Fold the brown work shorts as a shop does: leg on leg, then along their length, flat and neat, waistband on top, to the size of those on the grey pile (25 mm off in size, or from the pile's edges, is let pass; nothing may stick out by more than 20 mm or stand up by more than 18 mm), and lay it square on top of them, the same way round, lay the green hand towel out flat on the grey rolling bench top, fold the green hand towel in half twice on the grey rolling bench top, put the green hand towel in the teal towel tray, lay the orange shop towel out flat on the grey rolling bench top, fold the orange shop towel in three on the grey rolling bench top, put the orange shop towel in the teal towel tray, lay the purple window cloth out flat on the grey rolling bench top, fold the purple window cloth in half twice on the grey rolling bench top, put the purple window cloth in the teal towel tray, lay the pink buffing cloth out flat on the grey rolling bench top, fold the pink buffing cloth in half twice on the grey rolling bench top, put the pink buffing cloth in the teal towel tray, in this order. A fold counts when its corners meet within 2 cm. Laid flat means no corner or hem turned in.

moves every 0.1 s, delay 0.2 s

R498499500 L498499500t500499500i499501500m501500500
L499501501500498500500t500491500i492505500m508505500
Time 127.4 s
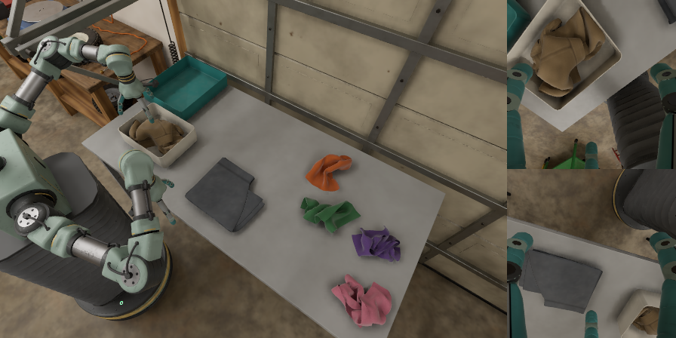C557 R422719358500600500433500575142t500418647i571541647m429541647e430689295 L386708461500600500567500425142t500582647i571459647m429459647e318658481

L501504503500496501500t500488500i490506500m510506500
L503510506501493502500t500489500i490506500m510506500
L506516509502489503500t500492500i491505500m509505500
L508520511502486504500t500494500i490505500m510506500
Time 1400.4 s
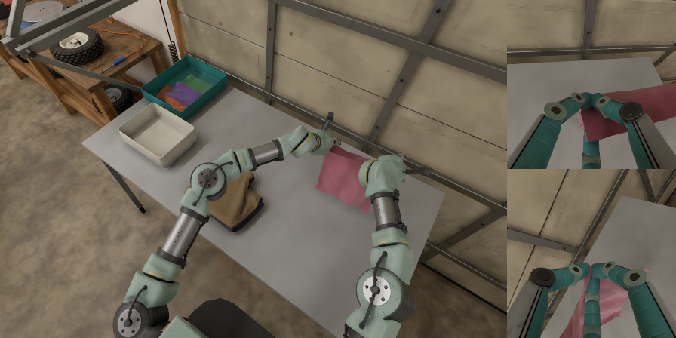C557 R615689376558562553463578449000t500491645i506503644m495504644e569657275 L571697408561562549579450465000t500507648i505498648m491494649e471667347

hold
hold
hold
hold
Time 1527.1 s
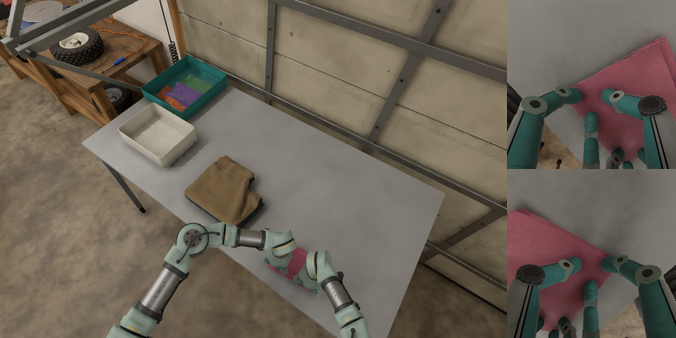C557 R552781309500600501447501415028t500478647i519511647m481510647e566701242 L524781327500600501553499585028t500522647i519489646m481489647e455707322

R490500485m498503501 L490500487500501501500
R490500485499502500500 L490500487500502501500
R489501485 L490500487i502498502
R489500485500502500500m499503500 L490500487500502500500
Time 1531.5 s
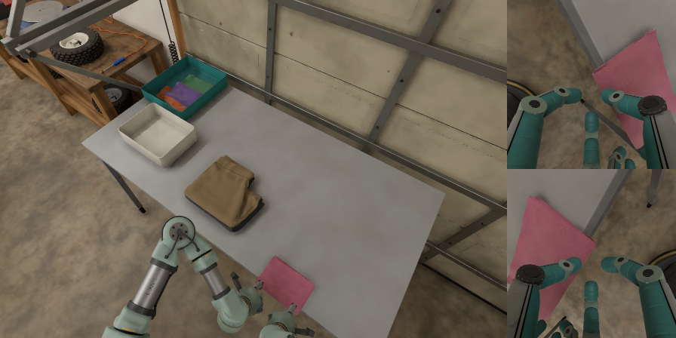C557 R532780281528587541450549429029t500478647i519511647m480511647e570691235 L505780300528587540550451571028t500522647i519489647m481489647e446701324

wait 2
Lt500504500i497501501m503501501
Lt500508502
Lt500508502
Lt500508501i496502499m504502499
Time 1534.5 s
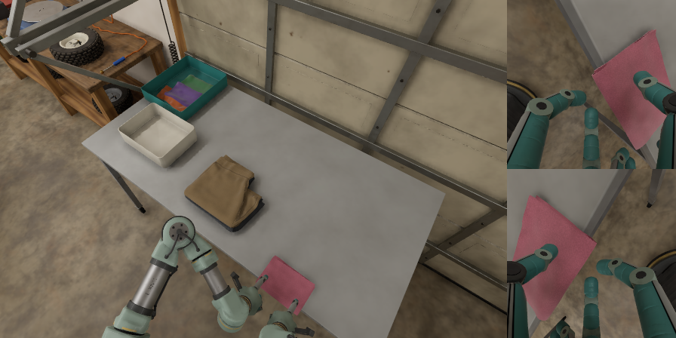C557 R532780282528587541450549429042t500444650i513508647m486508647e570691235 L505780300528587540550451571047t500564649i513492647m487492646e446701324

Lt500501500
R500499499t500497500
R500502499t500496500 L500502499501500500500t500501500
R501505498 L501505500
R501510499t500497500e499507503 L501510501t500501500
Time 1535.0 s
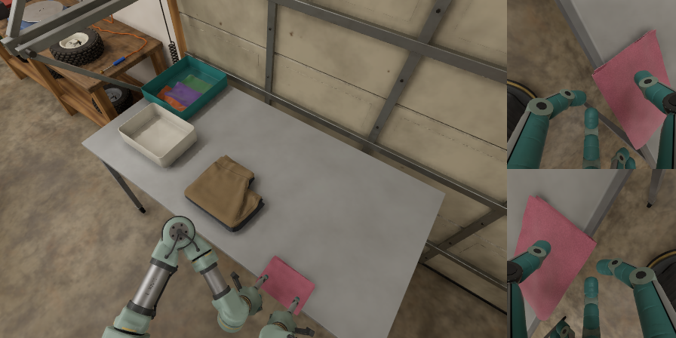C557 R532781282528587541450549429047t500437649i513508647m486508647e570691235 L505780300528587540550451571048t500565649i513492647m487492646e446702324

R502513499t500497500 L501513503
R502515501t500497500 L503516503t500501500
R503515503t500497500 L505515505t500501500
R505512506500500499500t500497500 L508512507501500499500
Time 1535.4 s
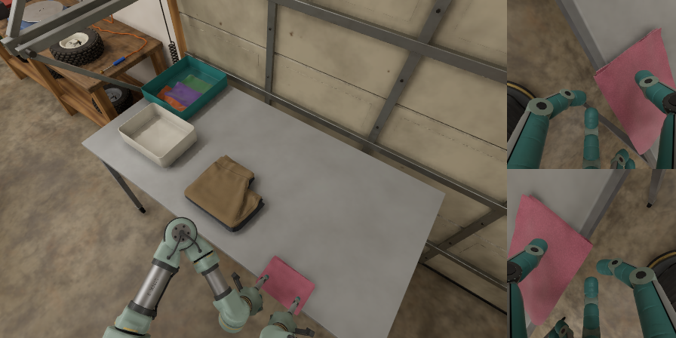C557 R533785281528587541450549429050t500433649i513508647m486508647e570694236 L505785301528587541550450571048t500565649i513492647m487492646e447705325

R507508509t500497500 L509507510t500501500
R508503512t500497500 L509503513t500501500e498502501
R509500513t500496499 L508499514
R509497512t500496499 L508496513t500501500
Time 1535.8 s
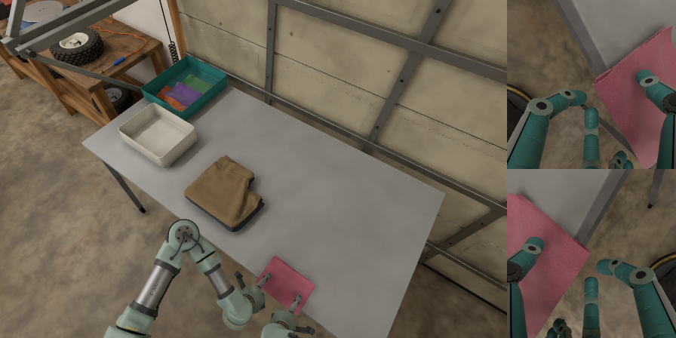C557 R535789284529587541450550429052t500429649i513508647m486508647e570698237 L508789304529586542550449571049t500566649i513492647m487492646e447708325

R508494509t500496499 L507493510t500501500
R505489506 L505489506t500501500
R502486503t500498500 L503486503t500501500
R500485501t500498500 L501485500t500501500
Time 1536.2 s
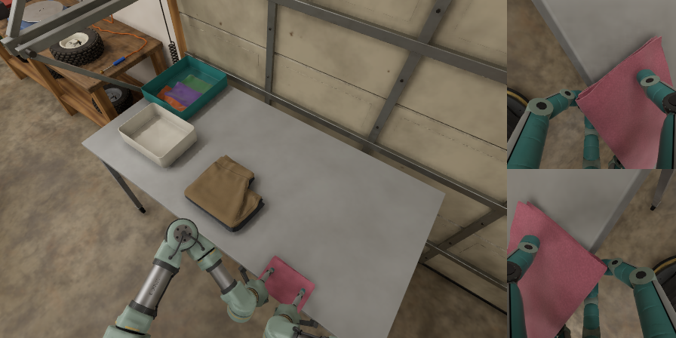C557 R538788289529587540450550429055t500424648i513508647m486508647e571697236 L511788309529586542550449571050t500568649i513492647m487492646e446707325

R500486500t500497500 L500485500t500501500
R501488500t500496499 L500488500t500501500
R500491500t500495499 L499491500t500501500
Rt500495498 Lt500501500
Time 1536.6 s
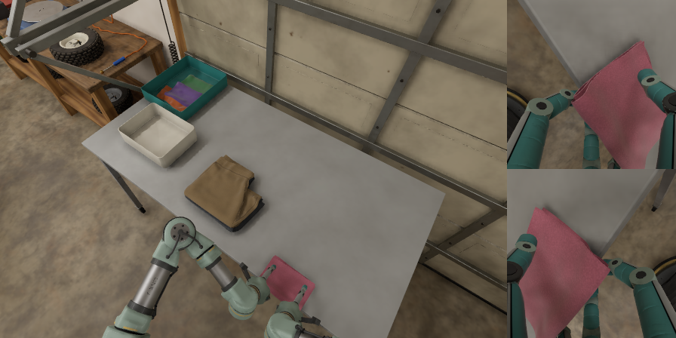C557 R539784289529587541450550429058t500421648i513508647m486508647e571694234 L512783309529586542549449571051t500569649i513492647m487492646e445704325

R499497499t500495498 Lt500501500
Rt500495498 Lt500501500
Lt500501500
Rt500498499 Lt500501500
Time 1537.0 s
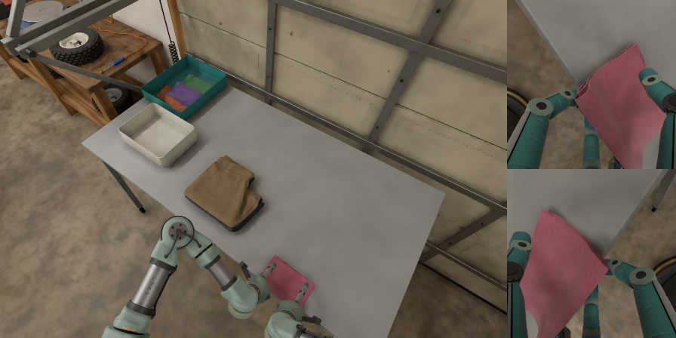C557 R539782289529587541450550429062t500415646i513508647m486508647e571693234 L512782309529586542550449571052t500570649i513492647m487492646e445703325

Lt500501500
Lt500502500
hold
Rt500499499 Lt500502500
Rt500504502 Lt500502500
Rt500510504 Lt500502500
Rt500510504 Lt500503500
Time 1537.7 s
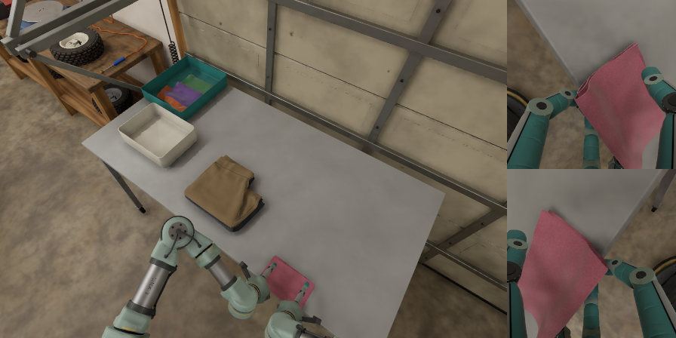C557 R539782289529587541450550429064t500412644i513508647m486508647e571693234 L512782309529586542550449571054t500574649i513492647m487492646e445703325

Rt500510504 Lt500503499
Rt500511503 Lt500503499
Rt500511503 Lt500504499
Rt500511503 Lt500502500
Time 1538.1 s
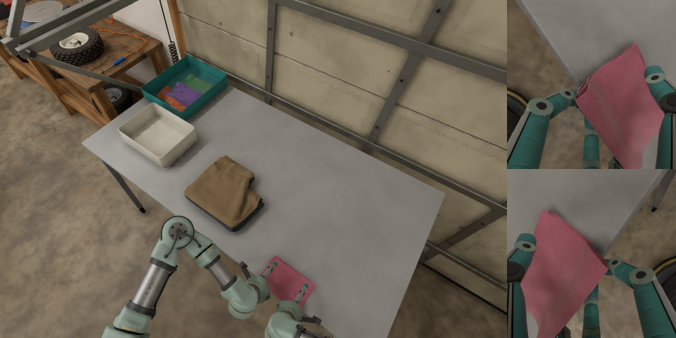C557 R539782289529587541450550429056t500424649i513508647m486508647e571693234 L512782309529586542550449571056t500577648i513492647m487492646e445703325

Rt500511502 Lt500502500
Rt500511502 Lt500503499
Rt500511501 Lt500504499
Rt500511501 Lt500504498
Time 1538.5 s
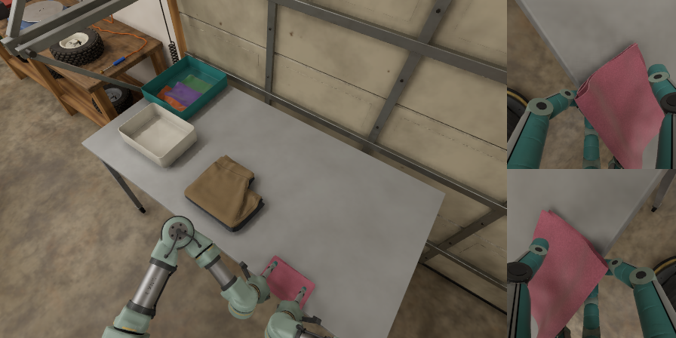C557 R539782289529587541450550429046t500438653i513508647m486508647e571693234 L512782309529586542550449571058t500580648i513492647m487492646e445703325

Rt500511501 Lt500504499
Rt500511500 Lt500504498
Rt500511500 Lt500501499
Rt500511499 Lt500496501
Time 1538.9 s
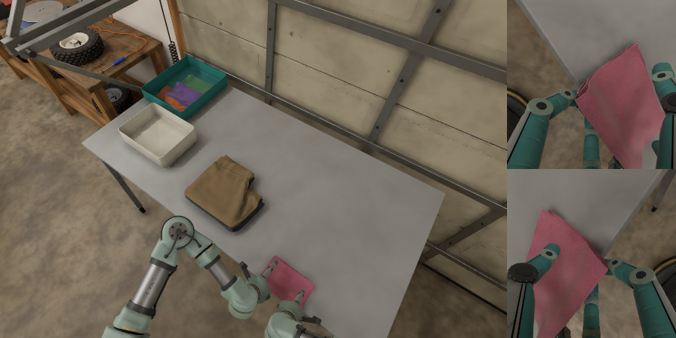C557 R539782289529587541450550429037t500452654i513508647m486508647e571693234 L512782309529586542550449571062t500586646i513492647m487492646e445703325

Rt500511499 Lt500490504
Rt500511499 Lt500490504
Rt500510498 Lt500490503
Rt500510498 Lt500489503
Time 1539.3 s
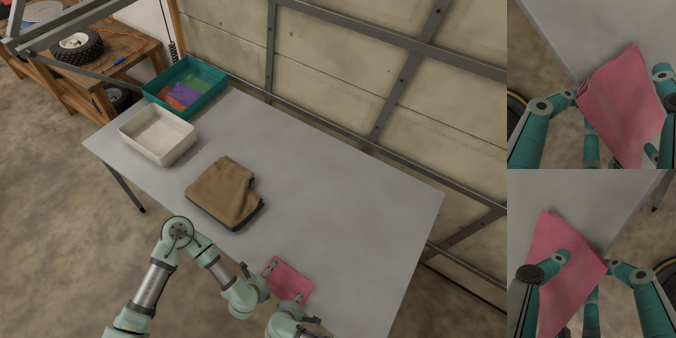C557 R539782289529587541450550429028t500465653i513508647m486508647e571693234 L512782309529586542550449571058t500580648i513492647m487492646e445703325

Rt500510497 Lt500489503
Rt500510497 Lt500489502
Rt500509497 Lt500489502
Rt500507498 Lt500489501
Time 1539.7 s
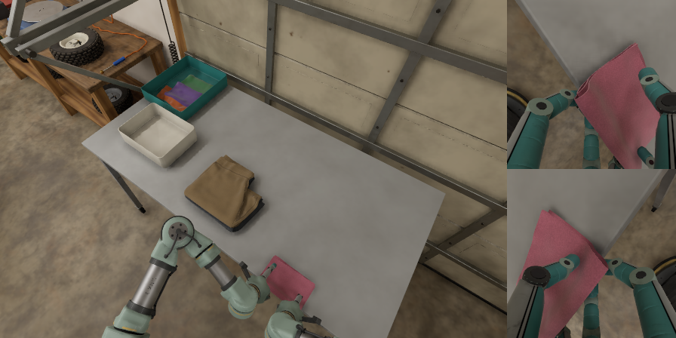C557 R539782289529587541450550429020t500478651i513508647m486508647e571693234 L512782309529586542550449571049t500567652i513492647m487492646e445703325

Rt500506499 Lt500489501
Rt500506499 Lt500489500
Rt500506498 Lt500489500
Lt500489500
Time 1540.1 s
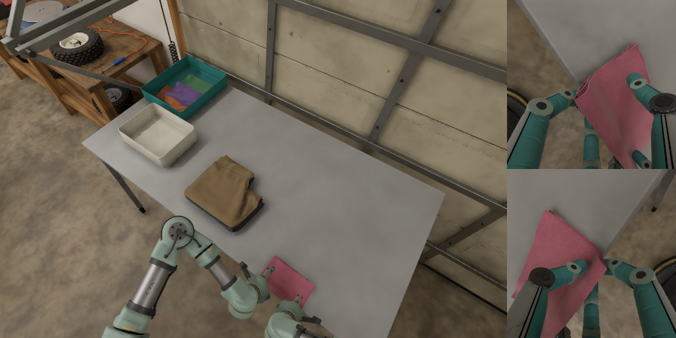C557 R539782289529587541450550429014t500486648i513508647m486508647e571693234 L512782309529586542550449571041t500555653i513492647m487492646e445703325

Lt500489499
Lt500489499
Lt500489498
Rt500505500i496497500m504498500 Lt500476494i497502500m503502500
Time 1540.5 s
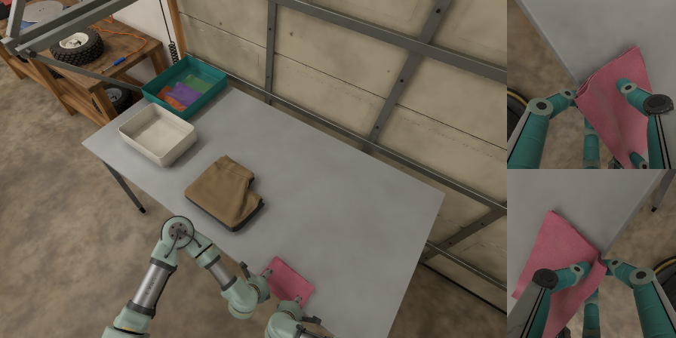C557 R539782289529587541450550429012t500490647i513508647m486508647e571693234 L512782309529586542550449571032t500541653i513492647m487492646e445703325

Rt500506500m505497500 Lt500478495i496503500m504502500
Rt500507499i495497499 Lt500484496i496503500m504502500
Rt500503498i494495499m506495499 Lt500492499i496503500m504503500
Rt500502498m507495499 Lt500493499i495503500m504503500
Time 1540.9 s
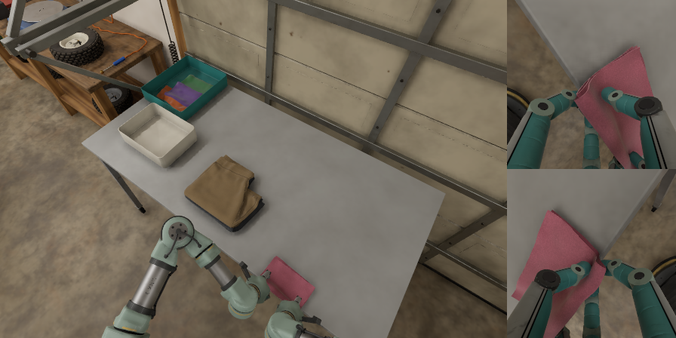C557 R539782289529587541450550429009t500491649i512508648m488508648e571693234 L512782309529586542550449571011t500516648i511494647m489494647e445703325

Ri498497499m508494498 Lt500493499m505503499
Rm508494498 Lt500497499i494504499m506504499
Ri499498498m508494498 Li493505498m506504499
Rt500505498i496496498m505496498 Li496503498m506505499
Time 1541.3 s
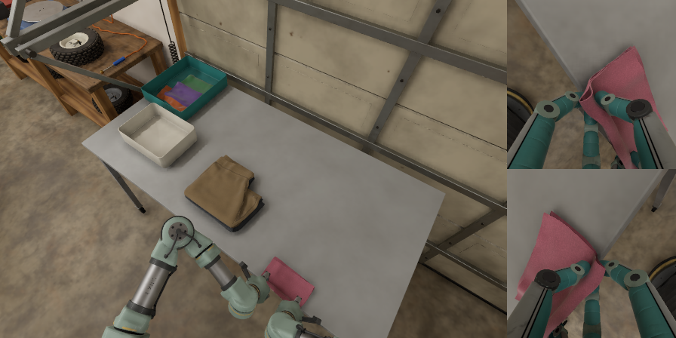C557 R539782289529587541450550429006t500490649i511507648m492506649e571693234 L512782309529586542550449571007t500513648i509494648m492494648e445703325

Rt500509496i492494496m508494495 Lm507505498
Rt500512494i487492493m512491491 Lt500492497i493505496m506505496
Rt500514493i485491492m514490490 Lt500488495i488508493m510507493
Lt500485493i485510491m513509490
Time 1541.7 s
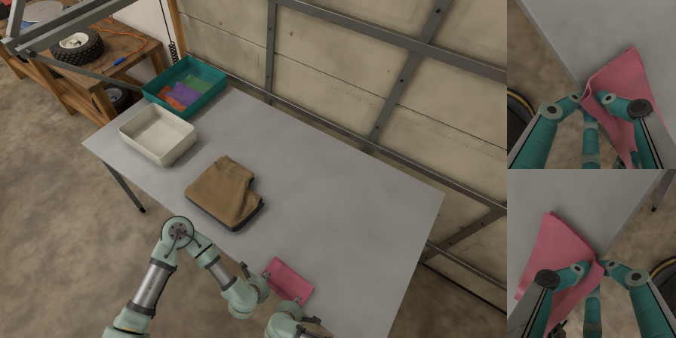C557 R539782289529587541450550429004t500490649i510507648m495506649e571693234 L512782309529586542550449571004t500514649i507495648m495496649e445703325

hold
Ri490491493
hold
R500497499 L500497499m511509492
R500494500e499495500 L500495499
R501490500 L500492499
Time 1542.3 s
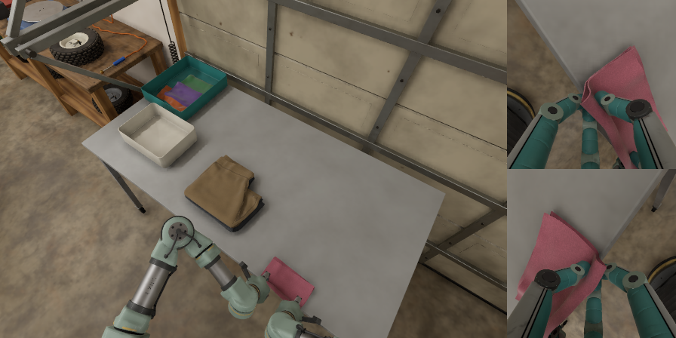C557 R539782289529587541450550429001t500490648i506507647m496507648e571693234 L512782309529586542550449571001t500513648i506495648m497495647e445703325

R500487499 L500489498
R500483499 L500486498
R500479500 L501483500
R502475504501501499500 L503477503
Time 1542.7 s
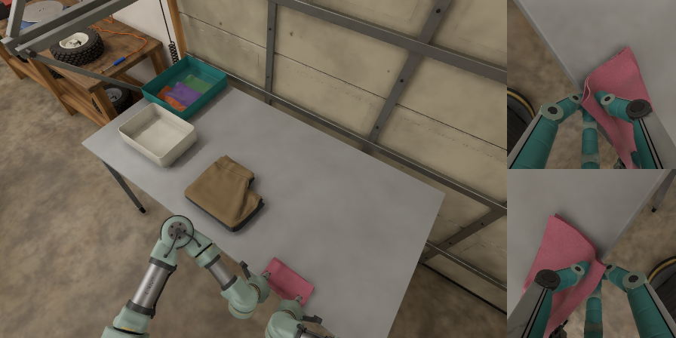C557 R539779290529587541450550429001t500490648i506506647m496506648e571689233 L512779309529586542550449571001t500513648i506495648m497495647e445700325

R504473507 L505472506501500499500
R506470510502500499500 L508469508
R508469511 L509470510
R509470511502500499500e498484490 L509470511501500500500
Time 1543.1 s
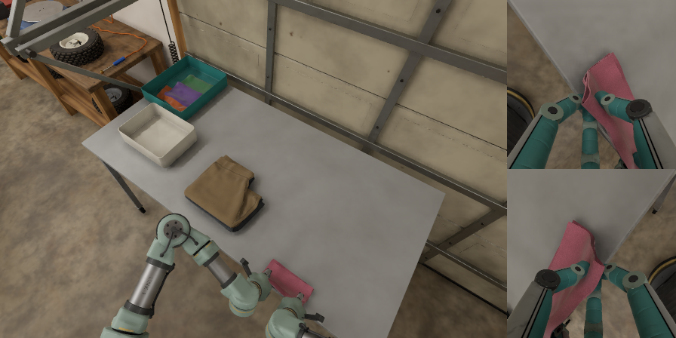C557 R540770291530586541450551430001t500490648i506506647m496507648e571683230 L514771311530586542549449570001t500513648i506495648m497496647e443695324

R509471513 L508470512e495483496
R509472513502500499500 L508470513501500499500
R510470515 L509469514501500498500
R511469515502500499500 L511469516502500498500
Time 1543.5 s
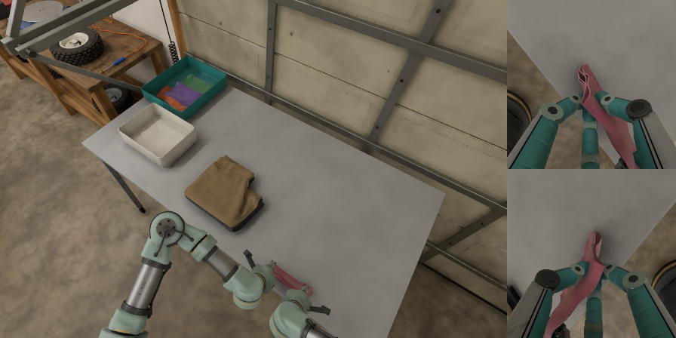C557 R544760296530585543451552431001t500490648i506506647m497506648e570677227 L517760315530585543549448570001t500513648i506495648m497496647e441688323

R512469516502500500500 L513469518
R512469518503500499500 L514468520502500499500
R513470521503500499500 L513469521502500499500
R513472523503500499500 L513471524502500498500
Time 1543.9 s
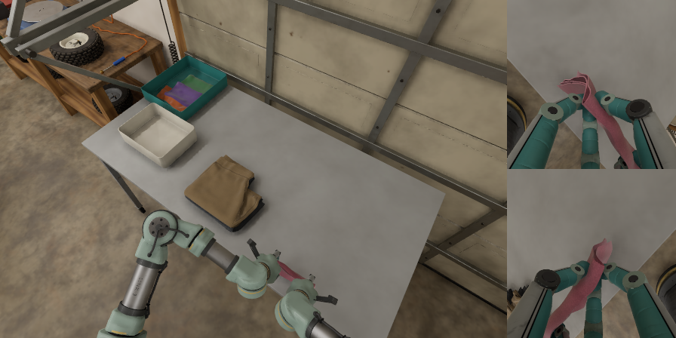C557 R548749302531584545451554432001t500490648i506506647m497506648e570673224 L521749322531584544548446569001t500513648i506495648m497496647e440684321

R514473525 L514474527502500498500
R516475528503501500500 L515477531502501498500
R517477532504502500500 L516479534503502498500
R517480535504503500500e489504517 L516481536503503498500
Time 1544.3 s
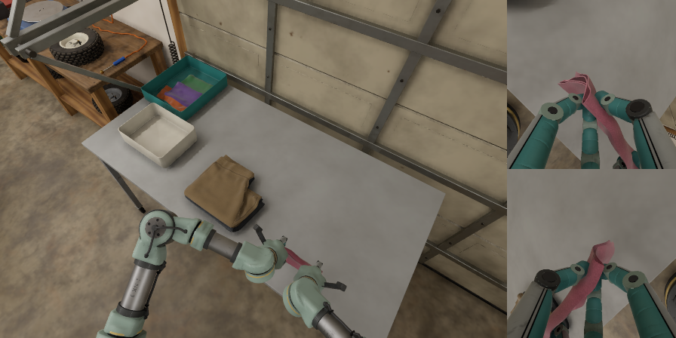C557 R553739311531582547451557433001t500490648i506506647m497506648e568672225 L527740331533583546547444568001t500513648i506495648m497496647e440681320

R516481537504503500500 L515482537503504498500
R514482537504503500500 L514483538502504498500
R513484537504503500500 L513485540502504498500
R511486537503502500500 L512487540502503498500
